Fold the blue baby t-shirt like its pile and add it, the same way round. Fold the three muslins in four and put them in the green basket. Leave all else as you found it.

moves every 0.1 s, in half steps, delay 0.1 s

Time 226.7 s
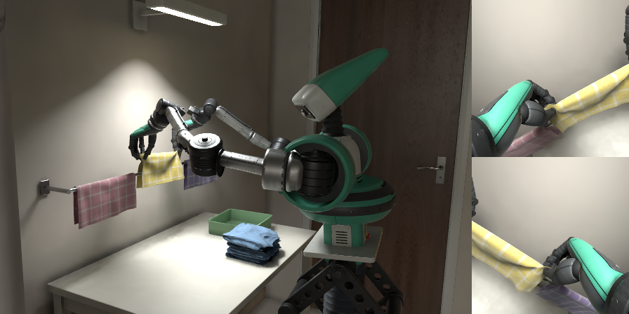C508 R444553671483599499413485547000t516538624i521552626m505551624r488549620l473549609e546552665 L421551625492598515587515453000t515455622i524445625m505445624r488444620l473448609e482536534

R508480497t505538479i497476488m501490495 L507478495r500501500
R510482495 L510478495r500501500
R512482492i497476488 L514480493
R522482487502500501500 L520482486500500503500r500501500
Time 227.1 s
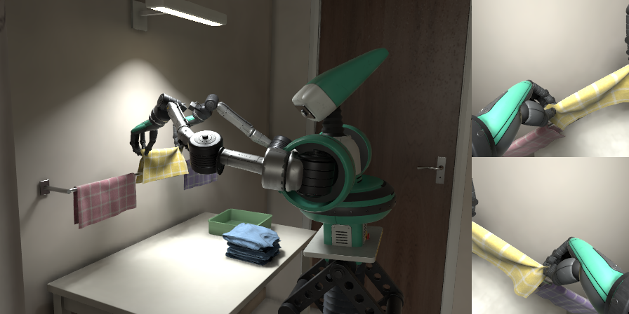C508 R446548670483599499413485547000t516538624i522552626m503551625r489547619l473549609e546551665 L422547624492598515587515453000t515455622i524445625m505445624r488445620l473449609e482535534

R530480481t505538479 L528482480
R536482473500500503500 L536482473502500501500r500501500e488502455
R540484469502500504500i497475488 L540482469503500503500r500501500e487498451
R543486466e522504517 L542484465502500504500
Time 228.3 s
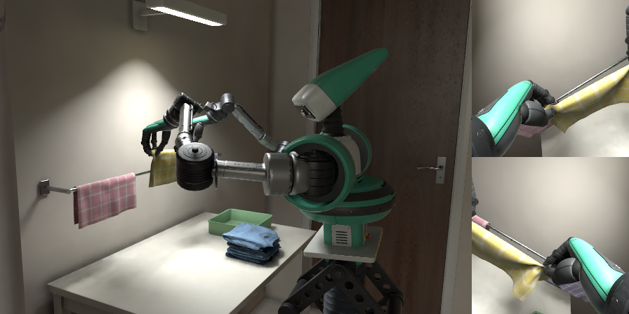C508 R458549647477597503414478547000t517540624i522553626m503549624r489547619l473549609e550558667 L435548601485597518586522454000t515455622i524445625m505445624r488448620l473449609e477543502

R482560429500498503500 L482560429502500501500r500501500
R483560435500500503500 L483560435502502501500r500502500
R483560440500500503500 L485560442500502503500
R485558450503500503500 L485558450500500503500e520520443
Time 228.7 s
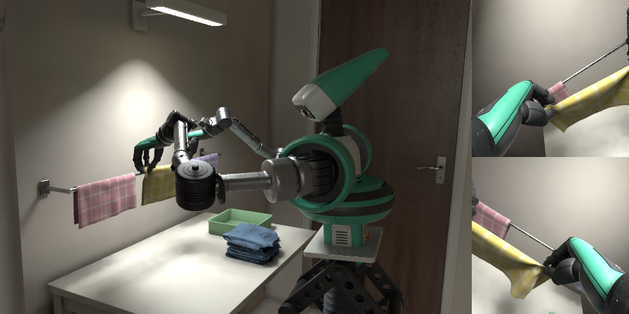C508 R455560634475597503414477546000t517540624i522553626m503549624r489547619l473549609e548563663 L431559588484597520586524454000t515455622i524445625m505445624r488450620l473449609e479549490

R487556457 L487556457r501502500e521516449
R488556463500500503500 L489556461502500501500
R489558464500500503500e498522487 L489558464
R489558467 L489558467500500503500r500501499
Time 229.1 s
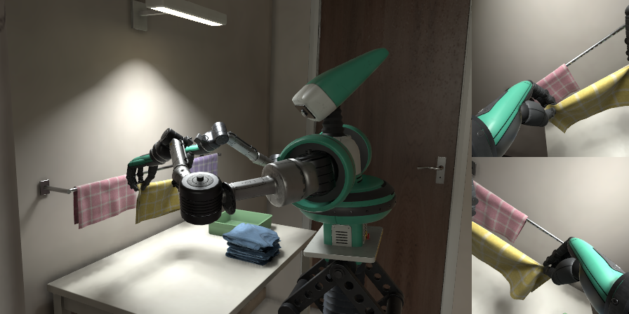C508 R451574624473596504415475546000t517540624i522553626m503549624r489547619l473549609e546570659 L428572578482596520585526454000t515455622i524445625m505445624r489452620l473449609e485555477

R489556470500500503500 L489556470
R490556472500500503500 L491556471502500501500
R490554475 L491554474502500501500
R493552478502500501500 L493552475500500503500
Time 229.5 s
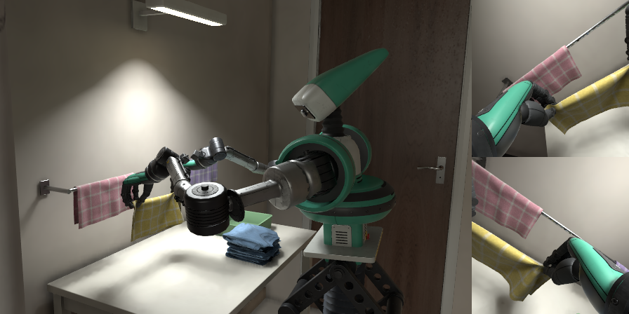C508 R449584618472596505415473546000t517540624i522553626m503549624r489547619l473549609e546573656 L426583572481596521585527454000t515455622i524445625m505445624r488453619l473449609e487557472

R494548479 L494550479
R495546482500500503500 L495546482502500501500
R495542485500500503500e502512491 L495542485502500501500
R495540488 L495540488
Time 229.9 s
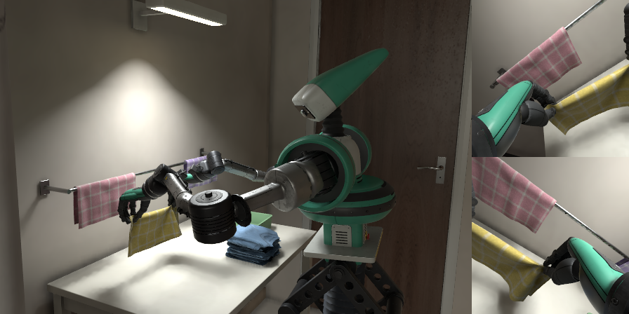C508 R447595614471596505415472545000t517540624i522553626m503549624r489547619l473549609e546578653 L424593568480596521584528454000t515455622i524445625m505445624r488453619l473449609e490560469

R495532490502500501500 L496534489500500503500
R498522493 L498520493
hold
hold
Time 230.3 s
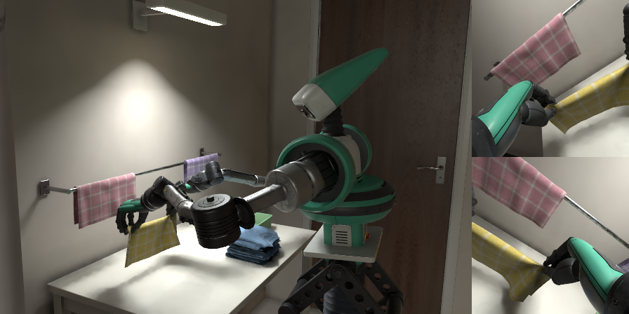C508 R446602611470595506416471545000t517540624i522553626m503549624r489547619l473549609e546580652 L423600566478595522584529454000t515455622i524445625m505445624r488453619l473449609e492562467

hold
L500500500
hold
R502498501
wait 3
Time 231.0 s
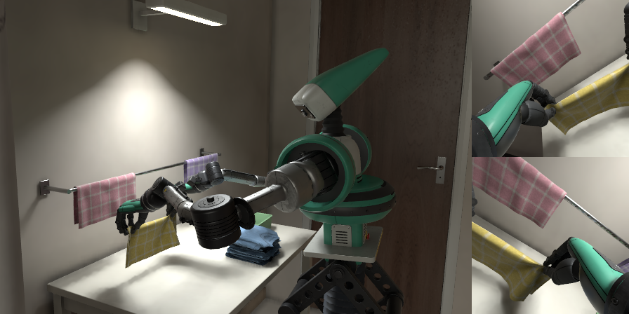C508 R447601612470595506416471545000t517540624i522553626m503549624r489547619l473549609e546580652 L423601566478595522584530454000t515455622i524445625m505445624r488453619l473449609e492562467

hold
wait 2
R500506500 L501506498
R503514500 L501514498
R504520498 L503520500
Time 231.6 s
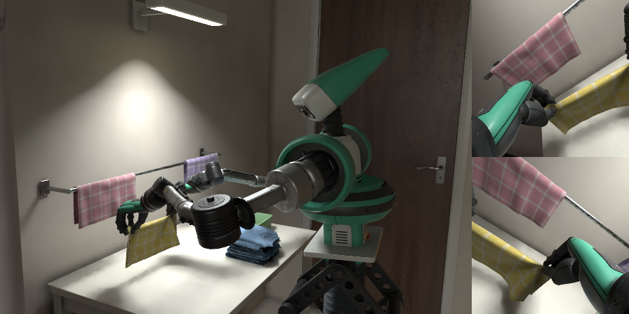C508 R447602612470595506416471545000t517540624i522553626m503549624r489547619l473549609e546581652 L423601566478595522584530454000t515455622i524445625m505445624r488453619l473449609e492562467

R504522498502500501500 L504522498
R504526498 L507524495502500501500
R508526497500500503500 L507526495e504502495
R511526496 L510526495
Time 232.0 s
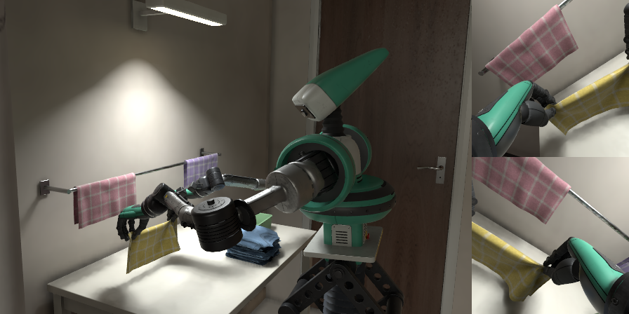C508 R447608611470595506416470545000t517540624i522553626m503549624r489547619l473549609e548583651 L424606565478595522584530455000t515455622i524445625m505445624r488453619l473449609e493564466

R512526495 L514526493500500503500
R517526493502502501500 L519526490
R525524490502502504500 L523524488503500503500
R534522485502500504500e518512507 L531522482503500503500
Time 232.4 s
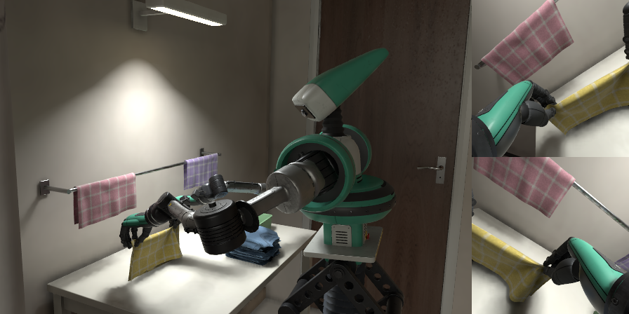C508 R450613610468595507417469545000t517540624i522553626m503549624r489547619l473549609e551586651 L427612564477595523583531455000t515455622i524445625m505445624r488453619l473449609e495565464

R541522480502500504500e519510509 L540520479502500504500
R547522477503500505500 L545522476502500504500
R547526477503500505500 L546524474503500505500
R542530479503500505500 L544530477503500505500
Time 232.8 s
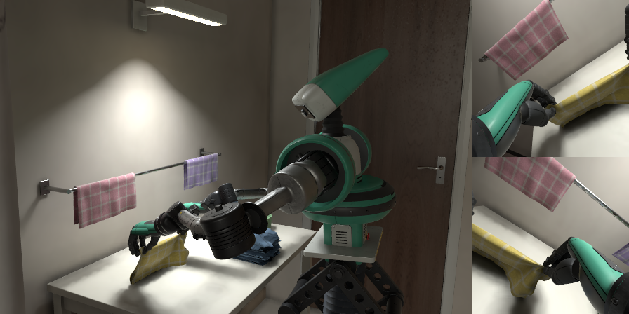C508 R459617605464593509418464544000t517540624i522553626m503549624r489547619l473549609e556589653 L435617559474593525582535455000t515455622i524445625m505445624r488453619l473449609e501565458

R540534479 L540534479503500505500
R538536480503500503500 L538536480502500504500
R537538482503500505500 L536536481502500504500
R534536482503500505500 L534534482503500505500
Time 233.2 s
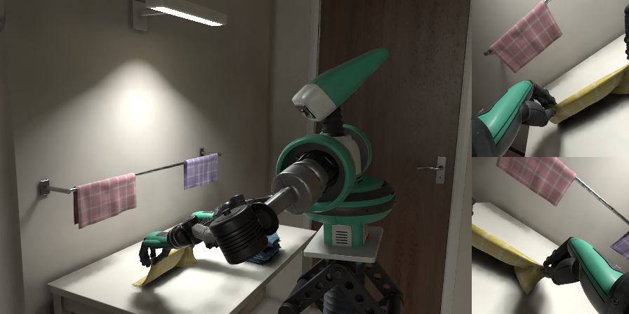C508 R466624601462592510419462544000t517540624i522553626m503549624r489547619l473549609e559593652 L443623555471592526581539456000t515455622i524445625m505445624r488453619l473449609e505565454

R533534484502500504500e514512496 L534534482503500505500
R529530485502500504500 L531530482502500504500
R527526487502500504500 L529526485
R525522487 L525522487500500503500
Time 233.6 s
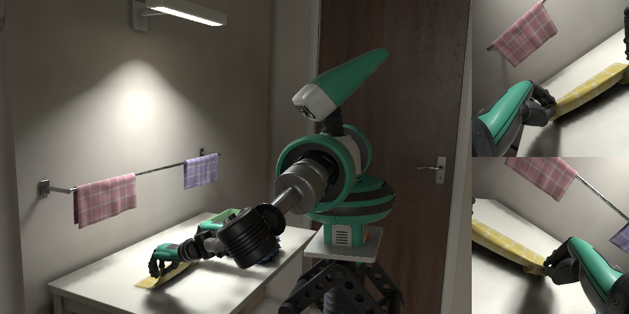C508 R473631598458590512420457543000t517540624i522553626m503549624r489547619l473549609e564596651 L450630551467590528580542457000t515455622i524445625m505445624r488453619l473449609e509566451

R523520488502500501500 L522520487502500504500
R519518490503500503500 L520518489
R519516490 L518516492502502501500
R517514493 L515512492
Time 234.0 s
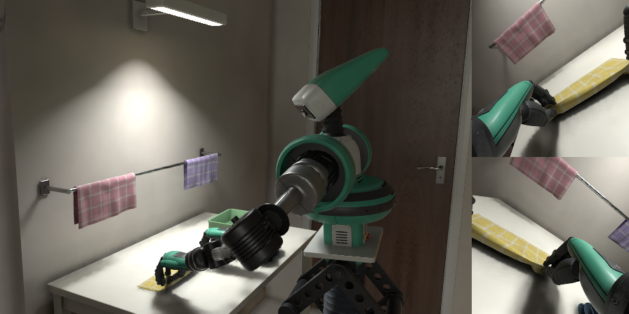C508 R477635595457589513421456542000t517540624i522553626m503549624r489547619l473549609e565598650 L454634549465589529579544458000t515455622i524445625m505445624r488453619l473449609e511566450

R512510495 L512510492502500501500
R508506497 L508506497
hold
L500500500
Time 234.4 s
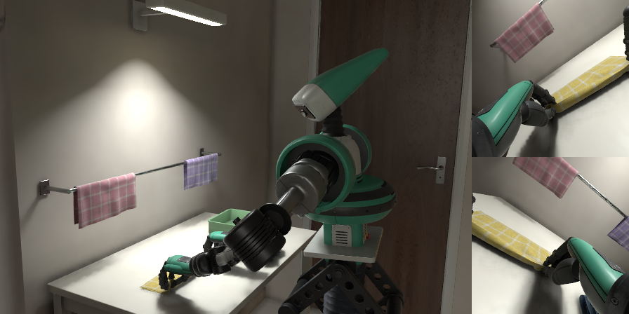C508 R480637594457589513421455542000t517540624i522553626m503549624r489547619l473549609e567599649 L457636548465589530578545458000t515455622i524445625m505445624r488453619l473449609e512566449

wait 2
Rt504535481r499501501 Lt505470482i495520491r500499500
Rt502525488i498484493m501497498r499506501l499506501 Lt503481490i496512494m500503498r499494502l499495501
Rt500502497i499502498m500510500r499514502l498513501 L501500498t501503499i498498499m500493500r499485503l499486501
Rt498486500i499515499m501515500r500517501l499518500 Lt500520502i499487500m500486501r499482502l499482500
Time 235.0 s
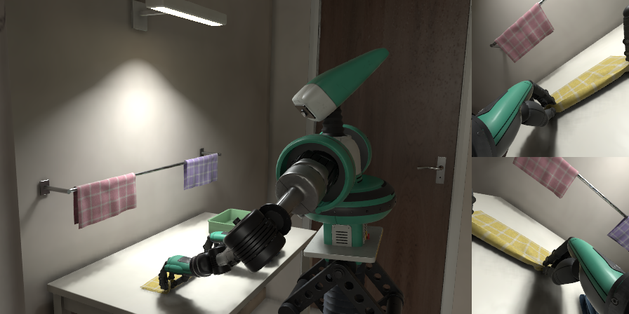C508 R480637594457589513421455542000t517540624i525552626m503550624r488551620l472552610e567599649 L456636548465589530578545458000t515455622i523444625m504444624r488449620l472446610e512566449

Rt498482501i497515500m501514501l501518499 Lt501523502i498485500m500487501r500488500l501485499
Rt499483502i497516500m501513502r500510501l501511499 Lt500519502r500491500
Rt499493501i498507500m501507501l501506499 Lt500507501i499496500l501496500
Rt500499500i499502499
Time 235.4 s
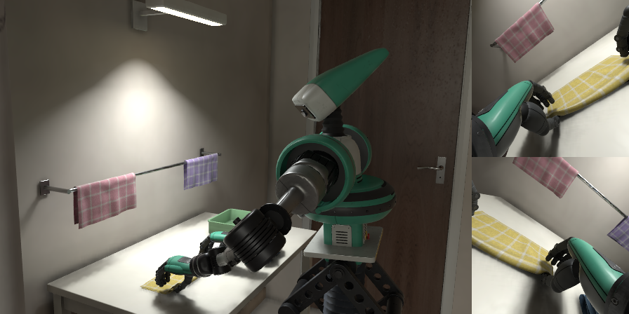C508 R480637594457589513421455542030t515524624i521570626m504568625r488568621l472571609e567599649 L457636548465589530578545458030t515475624i521429625m504430625r487432622l473429609e512566449

Lt500502501
Ri501499500r500501500 Lr500499500
Lt500503500
R501500498 L503500500
R504500498 L504500498
R507498495 L505500497t500503500
R508498497 L507500495
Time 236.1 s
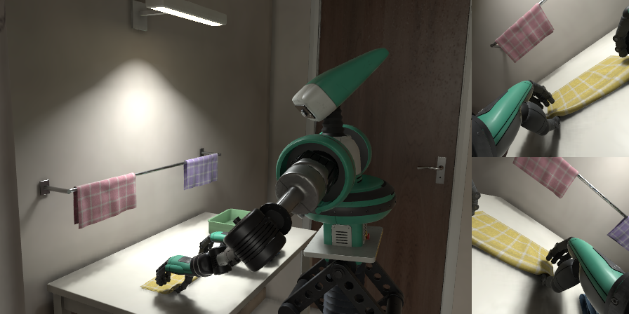C508 R481637594457589513421455542031t515524624i521570625m505570625r488571622l472573609e567599649 L457636547465589530578545458031t515476624i521430625m504430625r487429622l473427609e512566449

R510496495 L510498495t499503501
R512496495 L511496494
R515494492e500500500 L514494493
R515492492e497498500 L517492493
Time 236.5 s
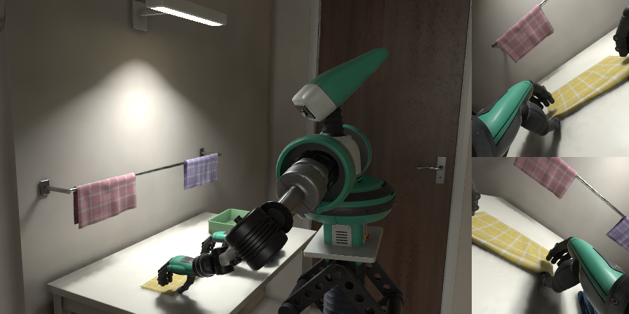C508 R483637593457589513421455542031t515524624i521570625m505570625r488571622l472573609e568600649 L459636546465589530578545458033t515478625i521430625m504430625r487429622l473427609e513564448

R512486492 L517486493t500499500
R512482492 L514482493498500499500t500498499
R512478492498500499500 L512476495497500497500
R511474491 L513474498
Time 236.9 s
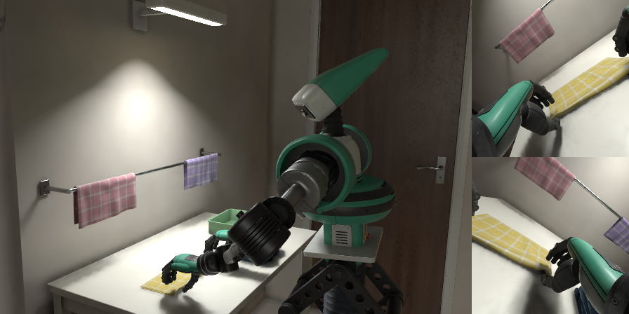C508 R485634591457589513421455542031t515524624i521570625m505570625r488571622l472573609e568600649 L462633545465589529579545458033t515478625i521430625m504430625r487429622l473427609e514561447

R507482495 L507482498500500497500
R503492497
L500498500
hold
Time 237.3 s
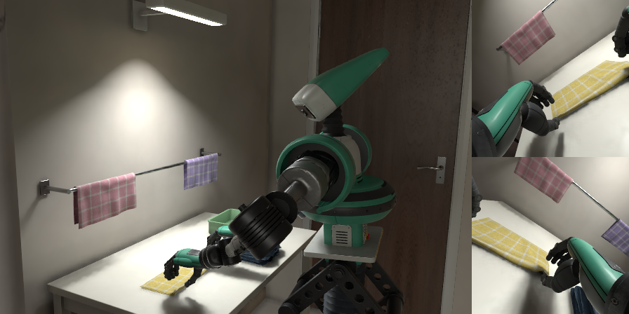C508 R487631590457589513421456543031t515524624i521570625m505570625r488571622l472573609e567600649 L464630544466590529579543457032t515477624i521430625m504430625r487429622l473427609e514558446

hold
hold
R496496502501496496500 L499496502496506502500
R493490502507490492500 L499492502492510503500
R489488504508484491500 L499490502490514502500
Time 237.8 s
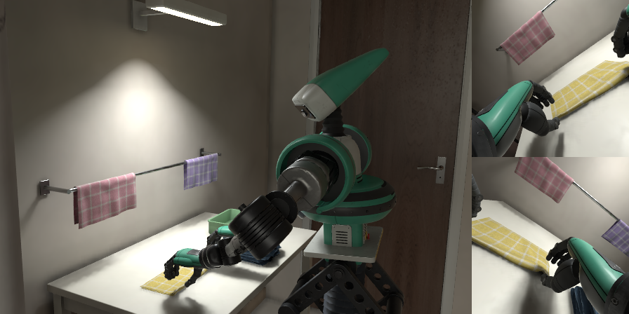C508 R486630590459590513419457541031t515524624i521570625m505570625r488571622l472573609e567599650 L464629544467590528578543454032t515477624i521430625m504430625r487429622l473427609e514557445

R489488504508482491500 L497488503489516504500
R487486502509480489500 L499488504489520504500
R485484502511478488500 L499488504486522504500
R482484503511476488500e480470520 L498488506486524504500
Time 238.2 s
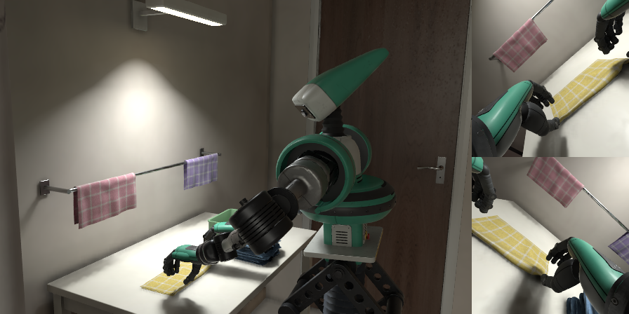C508 R484628590463592513413461529031t515524624i521570625m505570625r488571622l472573609e565596652 L464627545467591525572541444032t515477624i521430625m504430625r487429622l473427609e514555445

R480486501511474488500 L498488509486524504500
R479486500509472487500 L499490510483526504500
R476486500510472485500 L499490510483528504500
R474490499510470485500 L501490511483530504500
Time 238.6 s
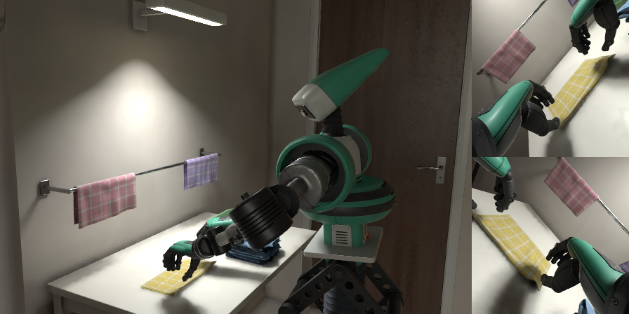C508 R481625591469594514406468509031t515524624i521570625m505570625r488571622l472573609e562590656 L463625546468593520559536428032t515477624i521430625m504430625r487429622l473427609e514553445

R474492496509468487500 L501492511483532504500
R473492498506466487500 L499494513485532502500
R472494499503466487500 L501496514486532504500
R472496499501464487500e483462514 L502500515486534504500
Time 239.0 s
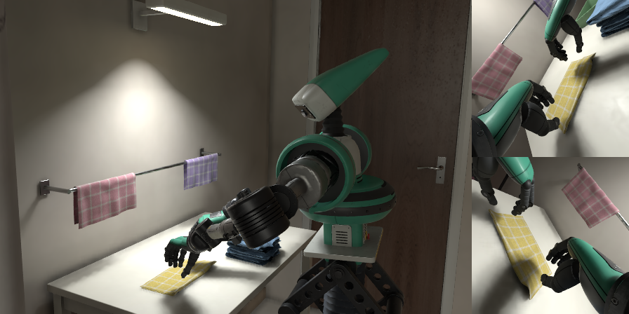C508 R475624590477596514404479482031t515524624i521570625m505570625r488571622l472573609e557582660 L463624549470594516537527411032t515477624i521430625m504430625r487429622l473427609e512553446

R470498498501464487500e480462511 L503502518486536504500
R467500495501464487500e478466504 L503502521487536502500
R467504492499464489500e473470498 L503502524487536502500
R467504490499466489500 L505504525487534502500
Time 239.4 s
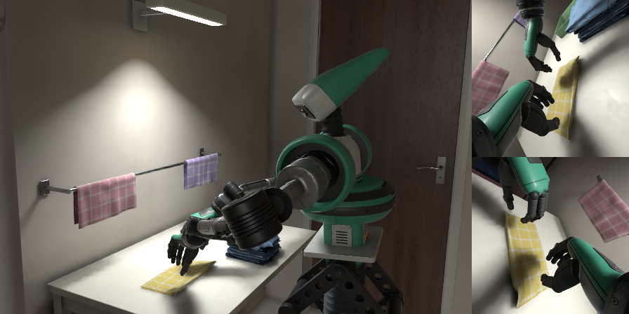C508 R469624590482598510409488460031t515524624i521570625m505570625r488571622l472573609e553577661 L464624552471595515516520403032t515477624i521430625m504430625r487429622l473427609e510555448

R465506488499466489500 L508506528487534502500
R465506485499466489500 L506506529489534501500e469512526
R465508485498468490500 L508506531489534501500
R466510484498470490500 L508506531490532499500
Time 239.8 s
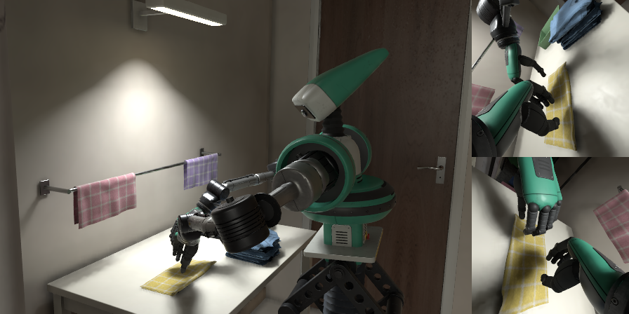C508 R461625587489599505423495437031t515524624i521570625m505570625r488571622l472573609e544570657 L465625559473595513489511401032t515477624i521430625m504430625r487429622l473427609e502559455

R466512484498470490500 L508508531490528499500
R469510484498472493500 L505508528492526501500
R471510485498474493500 L506510527493526499500
R473512485498476493500 L507510525493524499500
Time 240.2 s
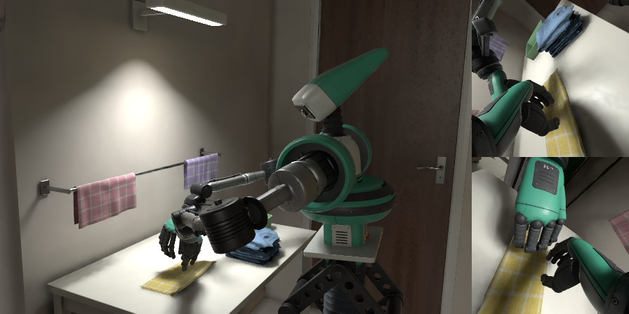C508 R454628583495600502437499422031t515524624i521570625m505570625r488571622l472573609e537570648 L467627565476596512468504405032t515477624i521430625m504430625r487429622l473427609e497563462

R475512486500478494500 L506508524494520500500
R478510489498480496500 L506508521496518499500
R482508490498484496500 L505506518496514499500
R490504494 L502504513497508500500
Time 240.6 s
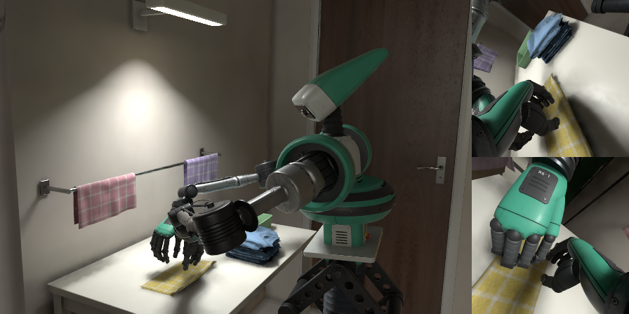C508 R450630581499600501449500414031t515524624i521570625m505570625r488571622l472573609e533571641 L468629569478597512456501410032t515477624i521430625m504430625r487429622l473427609e494565466

R497500497500498500500
hold
L501498498
R500500500 L501500498
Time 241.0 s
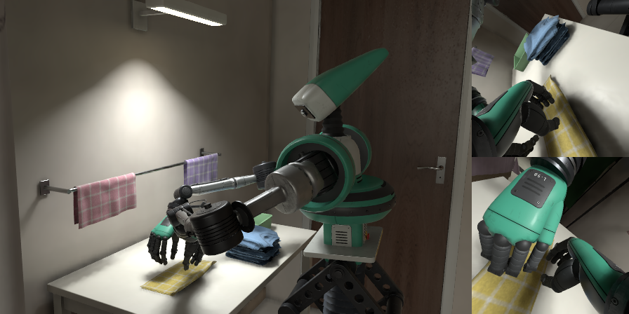C508 R449631580500600500452500412031t515524624i521570625m505570625r488571622l472573609e532571638 L468629571478597511453500412032t515477624i521430625m504430625r487429622l473427609e493566468

R500506500 L500504500501500498500
R501510498 L500510500
R504516498499500502500 L500516500501500498500
R504518498 L501520498503500497500
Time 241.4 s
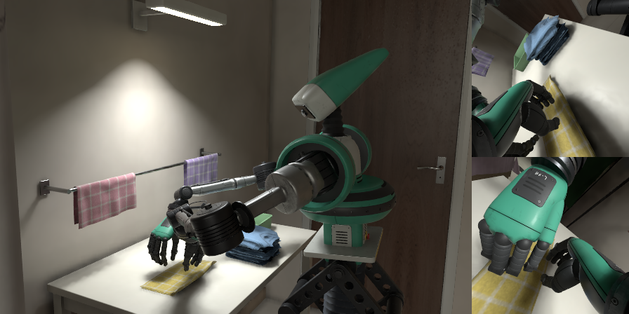C508 R449632580500600500452500412031t515524624i521570625m505570625r488571622l472573609e532572638 L468630570479597512453500412032t515477624i521430625m504430625r487429622l473427609e493566468

R506522500 L501522498
R504522498497500500500 L501522498501500496500
R504522498 L501522498501500496500
R503520500 L501520498
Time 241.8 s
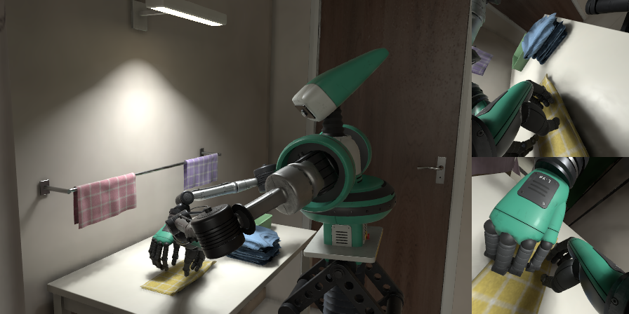C508 R450636580500600499452499412031t515524624i521570625m505570625r488571622l472573609e533574637 L468635570481597513453503412032t515477624i521430625m504430625r487429622l473427609e493568469

R503518500 L501516498501500498500
R503514500499500502500 L500512500501500498500
L501508498t501498500i500501500m500501500r500505500l500505500
Lt501493499i500503499m500502499l500506500
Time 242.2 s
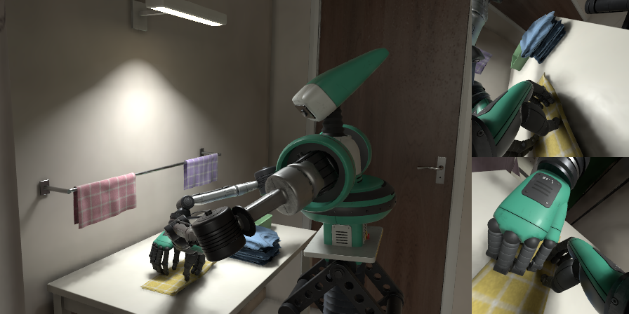C508 R450640579499600498452498412032t515523624i521570625m505570625r488571622l472573609e534576637 L469638570482597514453504412032t514477624i521430625m504430625r487429622l473427609e494570469

L500508500t501490498i500504499m500503499
R500506500 Lt502492499r500502500
R500506500 Lt501497500
Lr500502500l500501500
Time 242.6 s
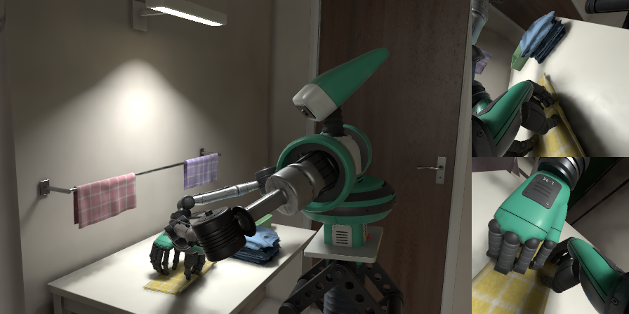C508 R450640579499600498452497412031t514524624i521570625m505570625r488571622l472573609e534576637 L469638571483597515453505412021t515469623i521433624m504432625r487434622l473433609e494570469

Lt500502501i500501501l500502500
Rt501502500i500498500m499497500r500497500l500497500 Lt501500500i500502500m500501500r500502500
Rt501504500i500495500m499495500r500494500l500495500 Lt502488496i500508498m500505499
Rm500495500l500495500 Lt503474490i500515496m500509498r500502500l499501500
Rt501504500i500495500m500495500r500494500l500495500 Lt504470486i500517494m500510497
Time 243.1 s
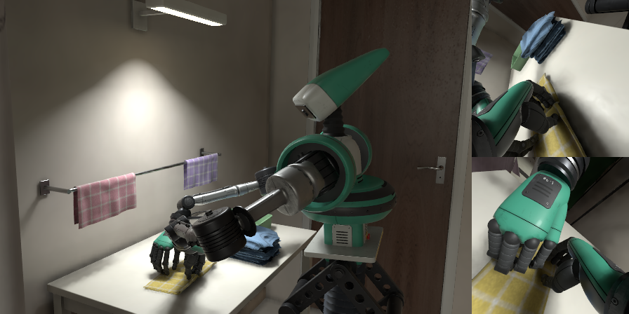C508 R450640579499600498452498412029t514524624i521568625m504567625r488568622l472570609e534576637 L469638571483597515453505412016t515466622i521435624m504434624r487437622l473435609e494570469

Rt500504500i500495500m500495500r500494500l500495500 Lt503479490i500513496m500508498r500502500l500503500
Rt500504500i500495500m500495500r500494500l500495500 Li499514495m500507498r500503500l500504500
Rt500504500i500495500m500495500r500494500l500495500 Lt502480490i499516495m500507498r500503500l500504500
Rt500505500i500495500m500495500r500494500l500496500 Lt502479489m500508498r500504500l500503500
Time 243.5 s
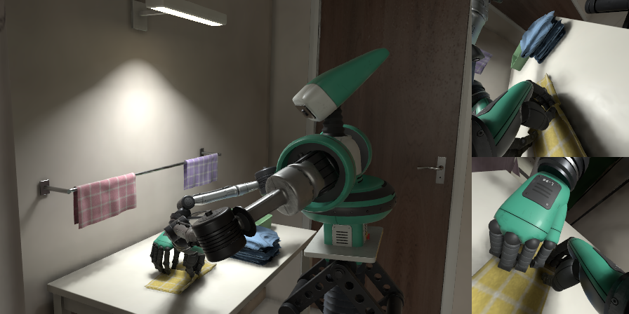C508 R450640579499600498452498412018t515528624i521560625m504560625r488559622l472563609e534576637 L469638570483597515453505412000t517455619i520441623m504441623r487440622l472438609e494570469

Rt500505500i500495500m500495500r500494500l500496500 Lt503478488i500517494l500503500
Rt500505500i500495500m500494500r500494499l501495500 Li500518493m501508497r500503500l500503500
Rt501505500i500494500m500494500r500494499 Lt503477487i499519493m501509496
Rt501506500i500494500m500494500r500494500l500495500 Lr500502500l500502500
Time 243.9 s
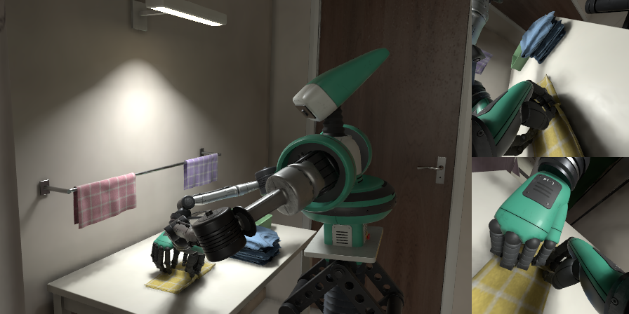C508 R450640579499600498452497412008t514532624i521555626m504555626r488552622l472558609e534576637 L469638570483597515453505412000t517455620i522441624m504442624r487444622l472442609e494570469

Rt500506500i500494499m500494500l500496500 Lt502476487
Rt500507499i500494498l500496500 Li499520492m500509496r500502500
Rt501511497i499493498m500496498l500495500 Lt503475487l500501500
Rt503527490i498486494m501492495 Lm500510496
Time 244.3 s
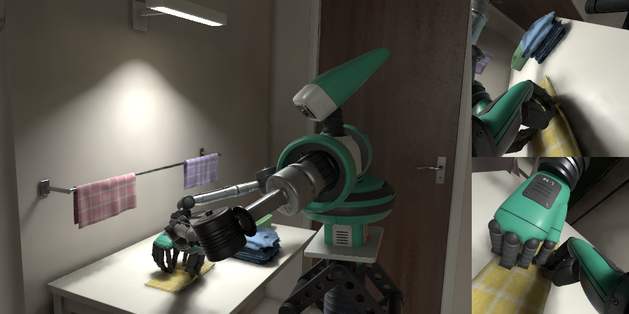C508 R450639579499600498452497412001t514534625i522550626m504550627r487547622l472553609e534576637 L469638570483597515453505412000t516454620i520441625m504443625r487446622l472444609e494570469

Rt505539481i497479490m502488493 Lt504475486i500521491r500501500l500502500
Rt506542478i496478489m502487493 Lt504475486i500522491m501511495r500502500
Rt506542478i495478489
Ri497477488 Ll500501500
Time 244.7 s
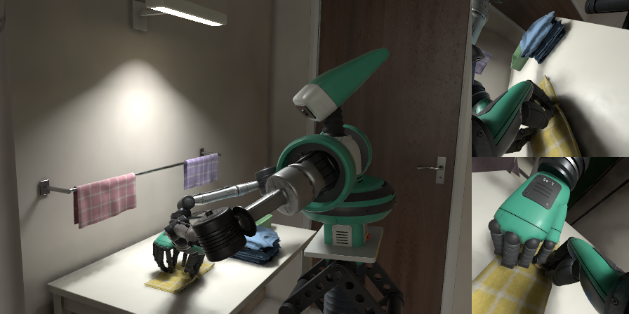C508 R450639579499600498452497412000t514536625i522550625m502549626r488547622l472549609e534576637 L469638570483597515453505412000t514454620i516440625m504444625r487447622l472445609e494570469

Lt505474486i504523491
hold
hold
Lm500511494r500501500l500501500
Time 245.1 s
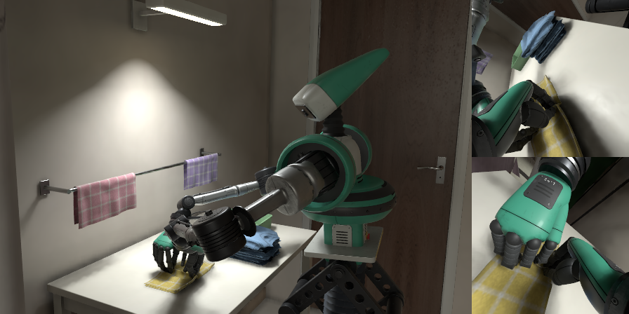C508 R450639579499600497452497412000t514537625i521550626m502549626r488546622l472549609e534576637 L468638571482597515453505412000t517454621i520441626m504444625r487448622l472447609e493570469

L503508497t503473484i500524490
R499502502 L503504497
R499494502 L503498497m501511495
R499486502e496488507 L503490497
R499480502 L501482498l500501500
R500474500m503488493 L501476498r500501500
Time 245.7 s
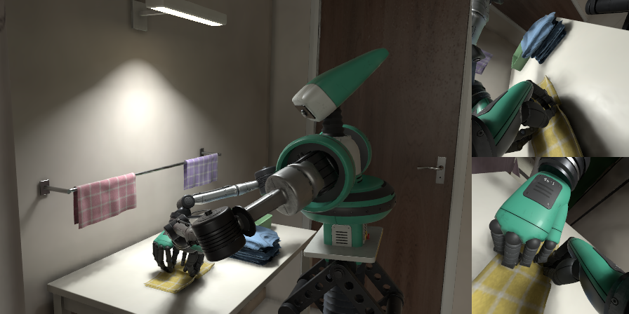C508 R450638579499600498452497412000t514538625i521551626m502548626r488546622l472549609e534575637 L469637570483597514453505412000t517454621i520441626m504444625r487449622l473447609e494570469

R502472501 L501474498
R500472503 L501472498
R499472502m502487493 L503472500
R497474500 L502474501
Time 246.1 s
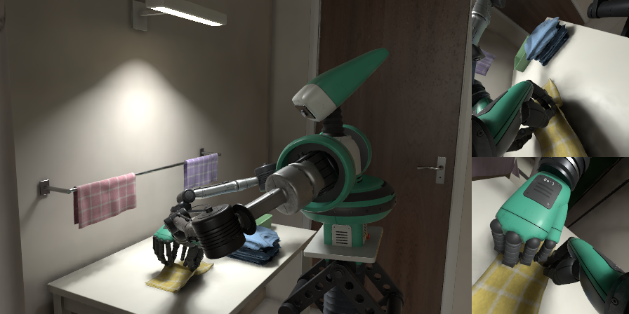C508 R450632579499600498452497412000t515538625i521551626m504549626r488546622l472549609e533572640 L469631570483597514453504412000t517454621i520441626m504444625r487450622l473448609e493567468

R500478500 L502478501
R500480500 L501482498
R499484502 L501486498
R499490502 L500490500
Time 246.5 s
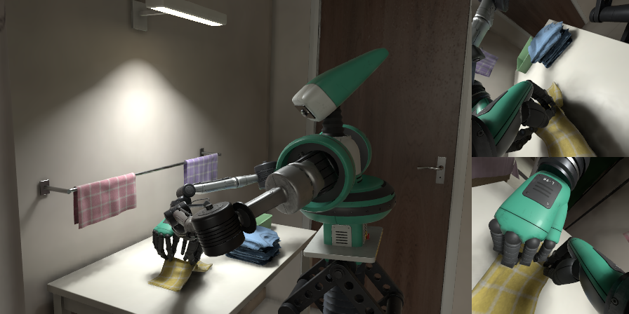C508 R450628579499600498452497412000t515538625i521551626m503548626r488546622l472549609e533571641 L469627570483597514453504412000t517454621i520441626m504444625r487450622l473448609e493566467

hold
L501500498
hold
R500498500 L501500498e498492499
R500490500 L500490500
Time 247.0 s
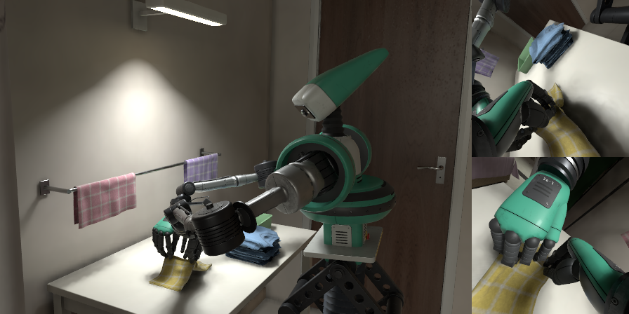C508 R450627579499600498452497412000t515538625i521551626m503548626r488546622l472549609e533571641 L469626570483597514453504412000t517454621i520441626m504444625r487450622l473448609e493566467

R499482502 L500480500
R500474500 L503474500
R500470500 L502470501
R499466502 L500466500
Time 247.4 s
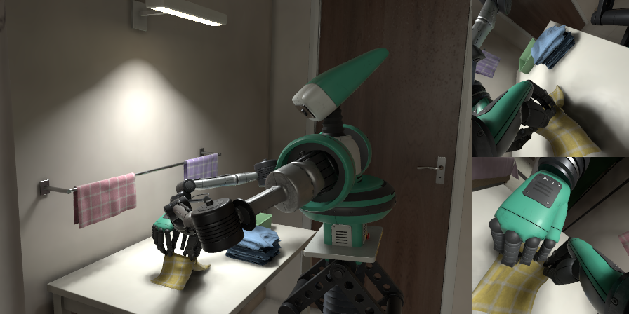C508 R450624579499600498452497412000t515538625i521551626m503548626r488546622l472549609e533569641 L469623570483597514453504412000t517454621i520441626m504444625r487450622l473448609e493564467

R499462502 L499464502
R500458503 L500460503
R500458503e495474509 L500458503
R499456504 L500456503
